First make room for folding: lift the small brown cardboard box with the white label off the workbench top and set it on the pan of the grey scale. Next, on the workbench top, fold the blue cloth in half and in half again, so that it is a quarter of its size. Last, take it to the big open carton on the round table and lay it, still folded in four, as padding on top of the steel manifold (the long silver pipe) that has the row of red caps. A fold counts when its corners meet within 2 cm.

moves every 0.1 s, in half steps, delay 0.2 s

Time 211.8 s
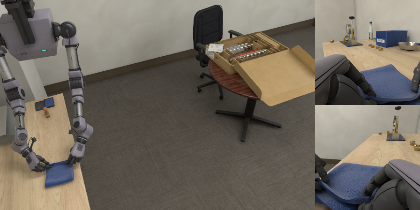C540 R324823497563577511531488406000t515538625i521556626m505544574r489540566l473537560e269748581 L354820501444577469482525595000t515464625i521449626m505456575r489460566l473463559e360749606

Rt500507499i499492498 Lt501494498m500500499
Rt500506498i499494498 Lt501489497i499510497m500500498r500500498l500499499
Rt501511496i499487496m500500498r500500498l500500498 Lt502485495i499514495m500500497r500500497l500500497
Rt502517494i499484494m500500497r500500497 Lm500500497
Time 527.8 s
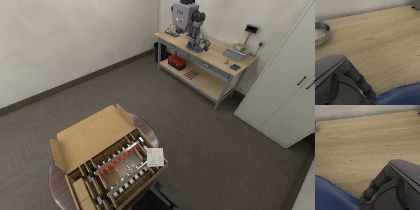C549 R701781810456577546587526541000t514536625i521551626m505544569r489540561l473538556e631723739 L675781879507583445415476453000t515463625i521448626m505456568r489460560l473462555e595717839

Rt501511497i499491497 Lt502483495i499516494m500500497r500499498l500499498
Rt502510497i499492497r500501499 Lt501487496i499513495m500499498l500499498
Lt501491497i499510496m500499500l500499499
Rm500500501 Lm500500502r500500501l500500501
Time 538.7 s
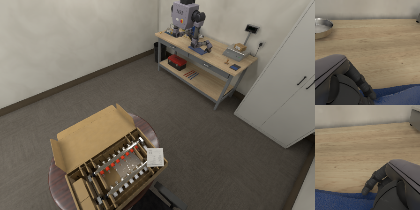C549 R713787805465579550590513543018t514524624i522569626m505544574r489540566l473538559e639724733 L673777860525578443425479437000t511460625i521449626m505455563r488457557l472460551e583724818

hold
R498504498
R498508498
R498508498
R500506500
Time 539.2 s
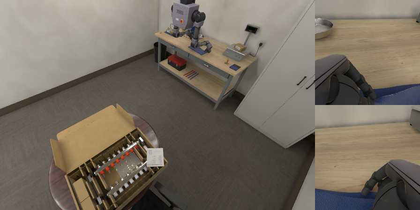C549 R713788805465579550590513542017t515524624i522568626m505544574r489540566l473538559e639724733 L673777860525578443425479437000t511460625i521449626m505455563r488457557l472460551e583724818

hold
hold
hold
R498500498498498502500t500502501i499496500
R494500498t500504500i499495500
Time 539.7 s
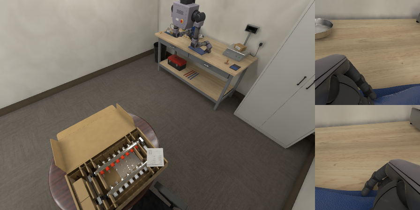C549 R712789805465579550590513542017t515524624i522568626m505544574r489540566l473538559e639724733 L673777860525578443425479437000t511460625i521449626m505455563r488457557l472460551e583724818

R494498498t500504500i499494500
R492500498500500502500t500505500
R494500498t500503500i500496499
R496500498t500507499i499492498m500500498r500500498l500500499
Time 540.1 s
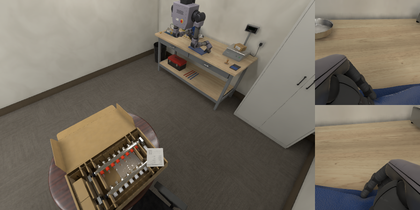C549 R711789805464579549589514543011t515528624i522563626m505544574r489540566l473538559e639724733 L673777860525578443425479437000t511460625i521449626m505455563r488457557l472460551e583724818

Rt501511497i499488496m500500497r500500497l500500497
Rm500500497
R500500500t501505499i500496499m500500497r500500497
Rt500502500i500499500m500500497r500500497l500500498
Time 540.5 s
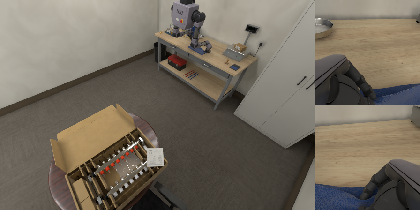C549 R711789804463579549589515543000t515535623i521554623m505544572r489540564l473538557e638724733 L673777860525578443425479437000t511460625i521449626m505455563r488457557l472460551e583724818

R500500500498500502500m500500497l500500498
R500500500496500506500t500507498i499494498m500500497r500500497l500500498
R500500500494502510500t500508498i499493498m500500497l500501498
R500500498492502510500m500500497r500501497l500501498
R500500500494500508500t501508497i500493497m500500497l500501498
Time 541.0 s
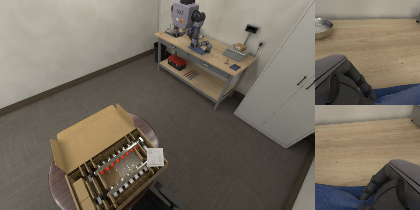C549 R711789804462579549589517543000t515536623i521554624m505544568r489540560l473538555e639724733 L673777860525578443425479437000t511460625i521449626m505455563r488457557l472460551e583724818

Rt501509497i499492497r500501498l500501498
Rm500501498r500501499
Rr500501499l500501499
Rr500501499
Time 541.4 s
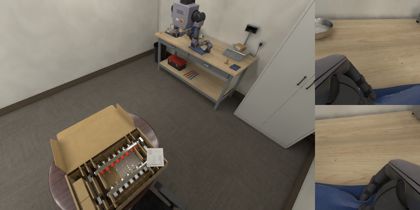C549 R710789804458578546588523542000t515536623i521553624m505544564r488541557l473539552e640724735 L673777860525578443425479437000t511460625i521449626m505455563r488457557l472460551e583724818

Rr500501499
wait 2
R502498500 L502502504
R502494502 L506506510
R504492504 L510512516
R506494506 L512516518
R508496504 L510520516
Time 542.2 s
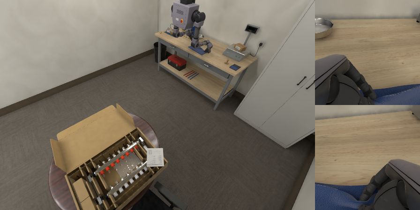C549 R711788804458578546588523542000t515536623i521553624m505545563r488543556l472540551e640724735 L673778861525578443425478437000t511460625i521449626m505455563r488457557l472460551e584724819

R508496504 L512520516
R508498504 L510524514
R506502506 L510526514
R506504504 L508526512
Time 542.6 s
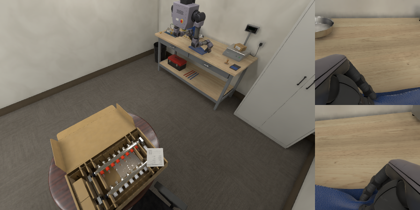C549 R712787805458578546588523542000t515536623i521553624m505545563r488543556l472540551e641724735 L676781864525578443425478438000t511460625i521449626m505455563r488457557l472460551e586723823

R504506504 L506522512
L504514508
hold
R500500500
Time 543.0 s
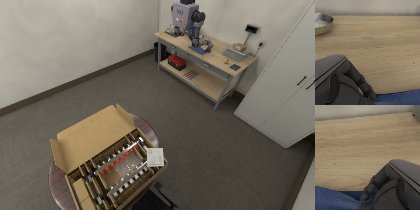C549 R713788806458578546588523542000t515536623i521553624m505545563r488543556l472540551e643723736 L678786867525578443425478438000t511460625i521449626m505455563r488457557l472460551e590722826

hold
hold
Rt501506498i500497498m500500501r500500501l500500501 L500502500
R500498500500500498500t501495500i501508501m500499505r500499505l500499504
R502498502502500496500t500486501i502518502m500500506r500498508l500500505 L500500500
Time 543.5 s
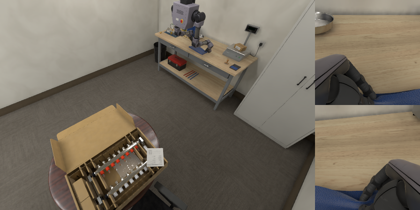C549 R713788806458578546588523542000t515536623i521553624m505545563r488543556l472540551e643723736 L678787867525578443425479437000t511460625i521449626m505455563r488457557l472460551e590722827

R506500504504500494500t500483501i502519502m500498508r500500507l501498506
R510502504506500492500i501514501m500500507r500499505l500498505
R512502504508500490500t500494500i501505500m500500505r500499503
R510500504508500488500
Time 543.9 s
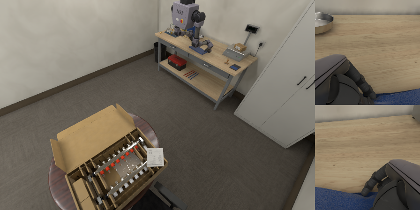C549 R714788807460579547589520542019t515523624i523571626m505543571r489542564l473538557e643723736 L678787867525578443425479437000t511460625i521449626m505455563r488457557l472460551e590722827

R510500504506500488500
R508496506506500492500
R510494506504500494500
R508486504
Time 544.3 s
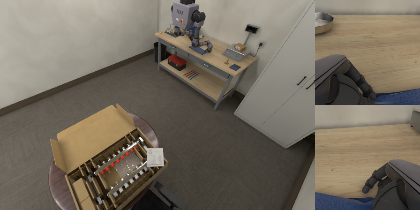C549 R717788808466579551590511543025t515519624i523573626m505544574r489540566l473537560e643723735 L678787867525578443425479437000t511460625i521449626m505455563r488457557l472460551e590722827

R504478502
R500464500
R498452500
R500458500
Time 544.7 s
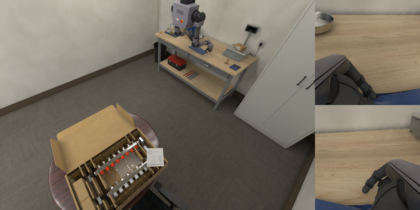C549 R718784808468579552590508543025t515519624i523573626m505544574r489540566l473537560e643723735 L678787867525578443425479437000t511460625i521449626m505455563r488457557l472460551e590722827

R500480502
R500496500
R500500500502500500500
hold
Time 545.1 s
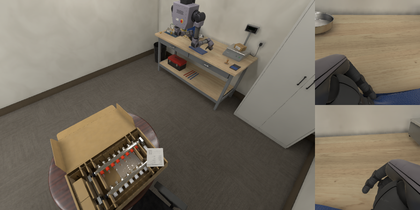C549 R718778808468579552590509543025t515519624i523573626m505544574r489540566l473537560e641724735 L678787867525578443425479437000t511460625i521449626m505455563r488457557l472460551e590722827

hold
L500502504
L500502506
L500502506
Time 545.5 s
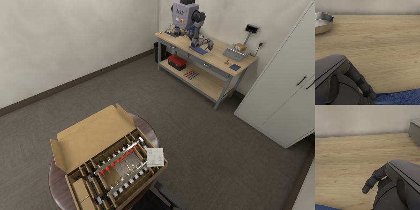C549 R718778808468579552590508543025t515519624i523573626m505544574r489540566l473537560e641724735 L678787867525578443425479437000t511460625i521449626m505455563r488457557l472460551e590722827

L500502504
hold
hold
hold
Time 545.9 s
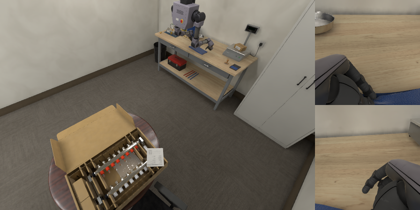C549 R718778808468579552590508543025t515519624i523573626m505544574r489540566l473537560e641724735 L678788868525578443425479437000t511460625i521449626m505455563r488457557l472460551e590721828

L500500502t505491497i500508497m500501502
L502500502502500498500t504503499i500496500m500501505r500502504l500502503
L504500504504500494500t504515500i502480502m500501508r500503507l501503506
L506500504504500492500t504519499i502476501r500501507l500501505
L508500508504500492500t502517499i502476499m500500506r500501506l500501505
L508498508506500492500t501509499i501491498l500500503
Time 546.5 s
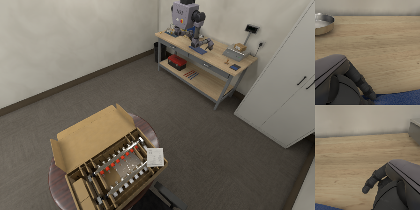C549 R718778808468579552590508543025t515519624i523573626m505544574r489540566l473537560e641724735 L678788869526579444425481437000t513465625i521446627m505456568r489459560l473462554e590721828

L510496508506500490500t500503500
L510492508506500490500
L510486510506500492500
L510476510
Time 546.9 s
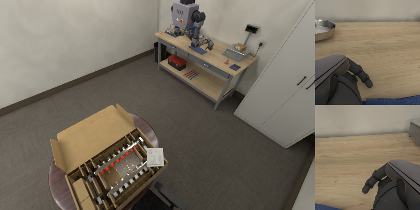C549 R718778808468579552590508543025t515519624i523573626m505544574r489540566l473537560e641724735 L680787870531579447424487437025t515481624i523426626m505456574r489460566l473462559e590721828

L506462506
L504450502
L500464500
hold
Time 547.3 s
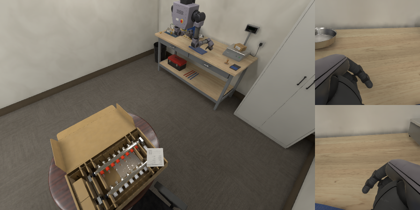C549 R718778808468579552590508543025t515519624i523573626m505544574r489540566l473537560e641724735 L682783872534579449423492436025t515481624i523426626m505456574r489460566l473462559e590721828

hold
hold
R486464488 L486462488
R474430476 L468426474
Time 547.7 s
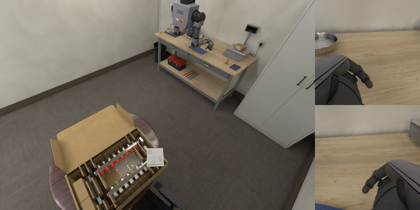C549 R718778808468579552590508543025t515519624i523573626m505544574r489540566l473537560e641724735 L682778872534579449423492436025t515481624i523426626m505456574r489460566l473462559e589722827

R464418462498500500500 L448414467502500500500
R463422454496498498500 L436418467504498502500
R463426444494496496500 L426426469506498504500
R461432436492496496500 L418434467506498506500
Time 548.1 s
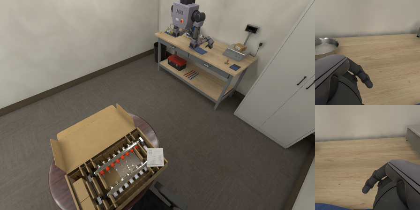C549 R714767804468579552590508543025t515519624i523573626m505544574r489540566l473537560e634724731 L676767868534579450423492436025t515481624i523426626m505456574r489460566l473462559e582724822

R463438432490496494500 L414442469506498506500
R463438432490494494500 L412442469508496506500
R463440432490494494500 L412444469508498506500
R467444434492496496500 L418446471508498506500
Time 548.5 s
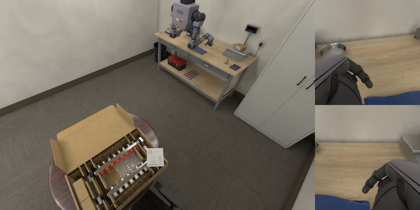C549 R706753792471583547590507544025t515519624i523573626m505544574r489540566l473537560e626724723 L660752862533583455425493434025t515481624i523426626m505456574r489460566l473462559e568725813

R478466458494496498500 L446466483
R492486482
hold
R502500502500500500500
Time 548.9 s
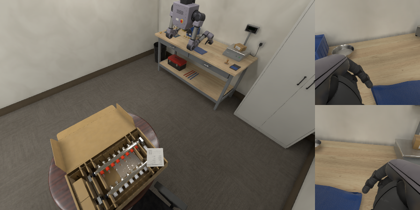C549 R700743780472587542589506546025t515519624i523573626m505544574r489540566l473537560e622723713 L644743857531586460427495432025t515481624i523426626m505456574r489460566l473462559e554723807

L498500500
hold
hold
B498499503
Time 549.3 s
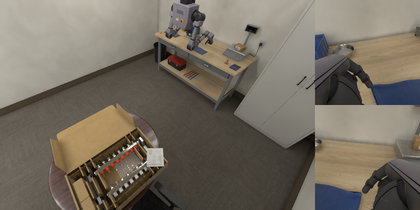C549 R700742779472587541588506546025t515519624i523573626m505544574r489540566l473537560e622723712 L644742857530586460427494432025t515481624i523426626m505456574r489460566l473462559e554723808

B495499510
R498500498 B490499518
B486498526
B482497533
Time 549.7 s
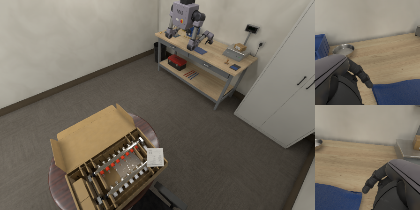C549 R699742780472587541588506547025t515519624i523573626m505544574r489540566l473537560e622723712 L643742857531586460427494432025t515481624i523426626m505456574r489460566l473462559e552723807

B479496541
B475496548
B472495554
B469494560
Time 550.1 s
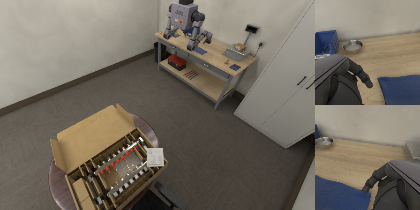C549 R692742784468587538583506555025t515519624i523573626m505544574r489540566l473537560e622723710 L629742856534586463434494425025t515481624i523426626m505456574r489460566l473462559e544723798

B465493566
B462493571
B460492575
B459492579
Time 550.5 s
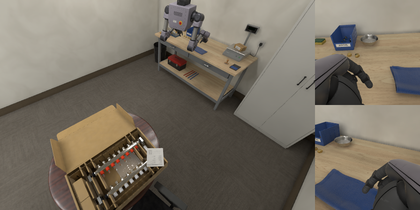C549 R679742791462587532573506568025t515519624i523573626m505544574r489540566l473537560e621723706 L605742851540586469447494415025t515481624i523426626m505456574r489460566l473462559e530723779

B458491582
B456491586
B455490587
B453490590
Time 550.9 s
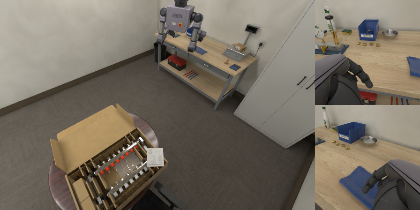C549 R659742796456587523556506583025t515519624i523573626m505544574r489540566l473537560e622723700 L573742838546586479467494406025t515481624i523426626m505456574r489460566l473462559e516723752

B454490589
B453490590
B454490588
B454490588
